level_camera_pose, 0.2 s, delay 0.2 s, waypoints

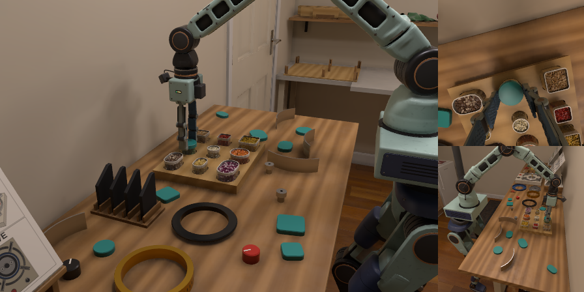R -87 428 1010, 0 100 0, 36 0 93, 50. Base. Camera 496, 0 41 91, 100 0 0
R478607503500600500536500593050 B500500500

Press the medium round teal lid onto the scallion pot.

R478606503500600500536500593040
